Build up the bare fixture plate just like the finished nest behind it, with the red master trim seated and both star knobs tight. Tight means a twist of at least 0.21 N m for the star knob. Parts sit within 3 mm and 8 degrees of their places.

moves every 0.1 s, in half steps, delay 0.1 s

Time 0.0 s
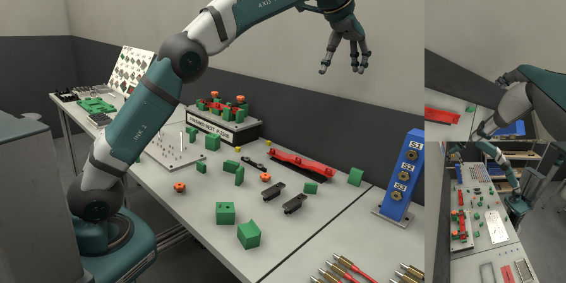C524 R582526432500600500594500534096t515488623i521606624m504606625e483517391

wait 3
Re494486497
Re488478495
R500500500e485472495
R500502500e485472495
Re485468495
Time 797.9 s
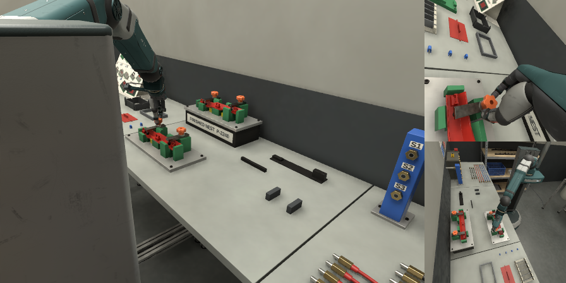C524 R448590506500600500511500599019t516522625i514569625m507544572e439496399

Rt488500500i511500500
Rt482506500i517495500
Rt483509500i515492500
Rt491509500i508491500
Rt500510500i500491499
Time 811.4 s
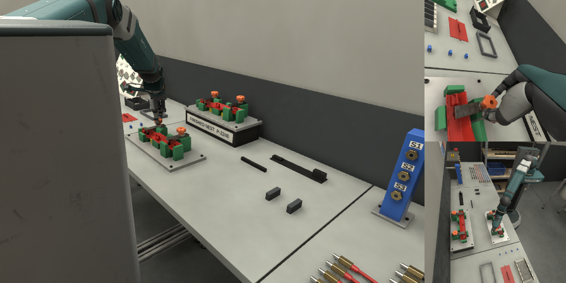C524 R448591506500600500511500599018t517523625i515569625m507544572e439496399

Rt495497500i505504500
R502502499t486501500i512499500
Rt482506500i517494500
Rt484509500i514492500
Rt493509500i506491500
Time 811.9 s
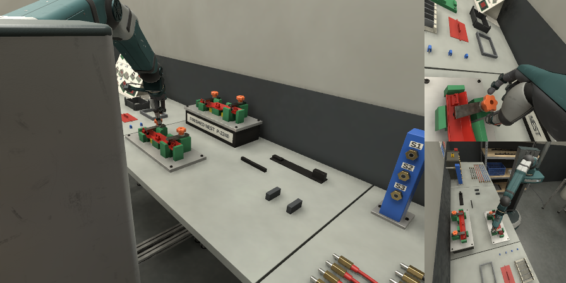C524 R448591506500600500511500599015t499525625i532566625m507544572e439496399

Rt502510500i499491499
Rt507510500i495490498
Rt508506500i495493498
Rt507503500i495495498
Rt507502500i494496498
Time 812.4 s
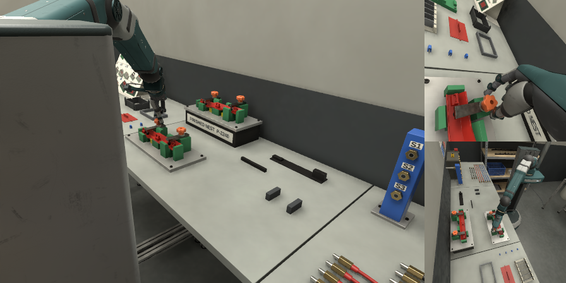C524 R448591506500600500511500599005t501532625i530560625m507544572e439496399

Rt508502499i493497498
Rt510502499i493497498
Rt511502499i492496498
Rt511503499i492496498
Rt511505499i493495499
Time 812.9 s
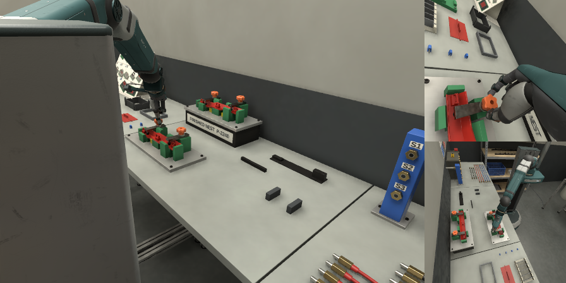C524 R448591506500600499511501599012t510527625i519565625m507544572e439497399

Rt509506499i495494499
Rt506498500i497502500
Rt503495500i498504500
Rt502494500i499506500
Rt497496500i502504500
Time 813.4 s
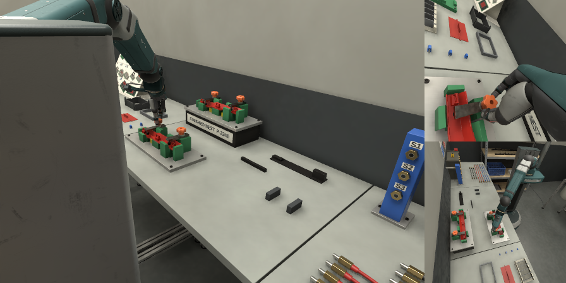C524 R448591506500600500511500599019t516522625i515569625m507544572e439496399

Rt490499500i510501500
Rt483505500i516495500
Rt482509500i516492500
Rt489509499i509491499
Rt499510499i502491499
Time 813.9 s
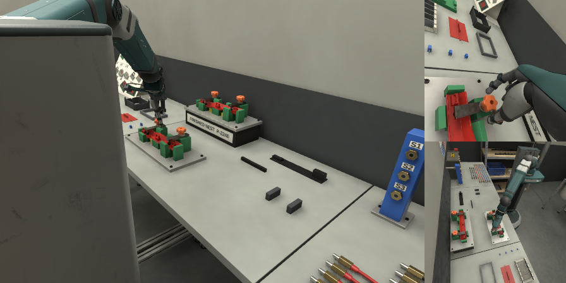C524 R448591506500600499511501599012t496527625i533564625m507544572e439496399

Rt506510500i496491499
Rt507508500i494492499
Rt507504500i495495498
Rt507502500i495496498
Rt508502500i494496498
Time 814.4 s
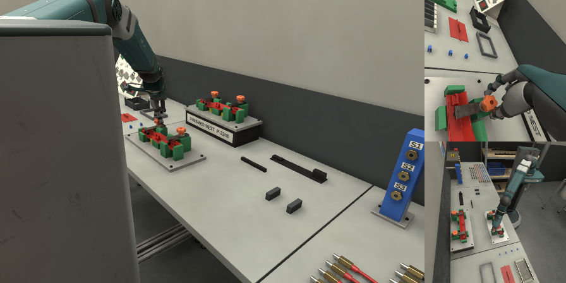C524 R448591506500600500511500599004t500532625i530560625m507544572e439496399

Rt510502499i493497498
Rt511502499i492497498
Rt512503499i492496498
Rt511504499i492495498
Rt510505498i494494498
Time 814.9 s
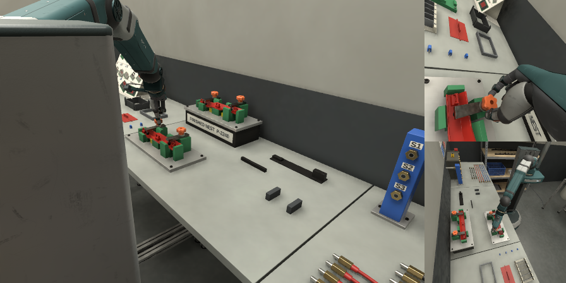C524 R448591506500600499511501599012t511527625i519565625m507544572e440497399

Rt508506498
Rt504497500i498503500
Rt503494500i499506500
Rt500494500i500506500
Rt492497500i506503500
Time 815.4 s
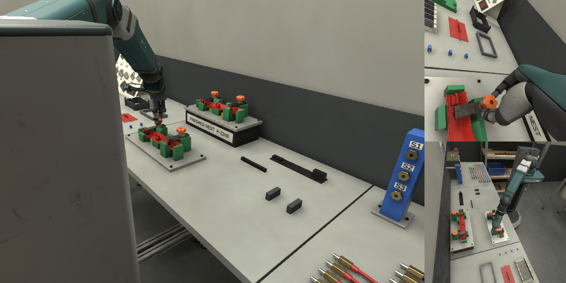C524 R448591505500600500511500599020t517521625i515570625m507544572e439496399

Rt485502500i514498500
Rt481508500i517493500
Rt486510500i512491500
Rt495510500i504491500
Rt504510500i498491499
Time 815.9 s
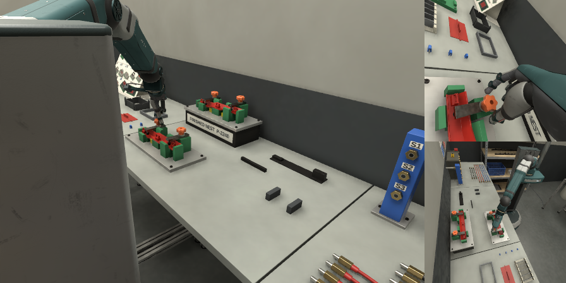C524 R448591506500600499511501599009t496529625i533562625m507544572e439496399

Rt508509500i495491498
Rt507505500i495494498
Rt507503500
Rt508502500i495496499
Rt509501499i494497498
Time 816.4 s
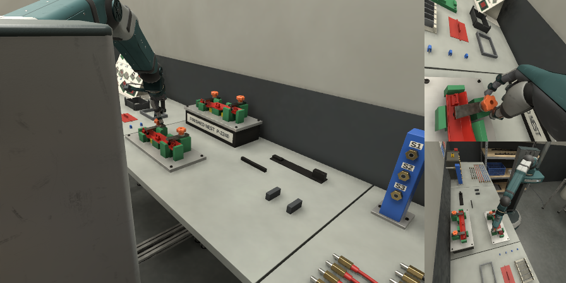C524 R448591506500600500511500599005t501532625i530560625m507544572e439496399

Rt510501499i492497498
Rt511502499i491497498
Rt512503499i492496498
Rt511505499i493495499
Rt509506499
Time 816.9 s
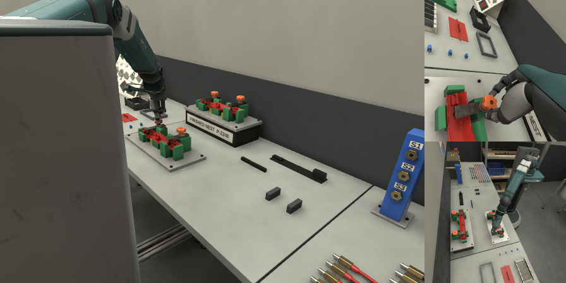C524 R448591506500600499511501599013t513526625i517565625m507544572e440497399

Rt505498500i497502500
Rt503495500i498505500
Rt502494500i499506500
R500500500t496496500i503504500
Rt488500500i511500500
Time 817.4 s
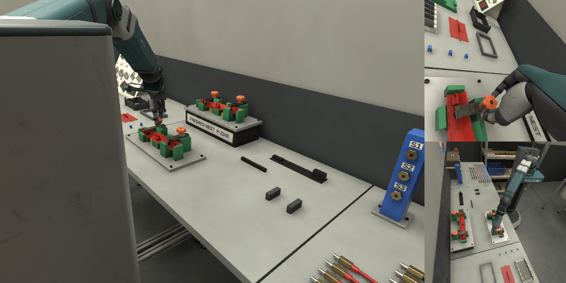C524 R448591506500600500511500599022t514520625i517571626m507544572e439496399

Rt482505500i517494500
Rt483509500i515492500
Rt491510499i508491499
Rt501510500i500491499
Rt506510500i495491498
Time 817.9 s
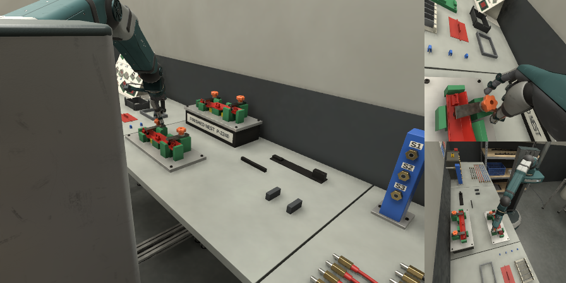C524 R448591506500600499511501599007t497530625i533561625m507544572e439497399

Rt508506501i495493499
Rt507504500i495495499
Rt508503500i495496499
Rt509502499i494497498
Rt510502499i493497498
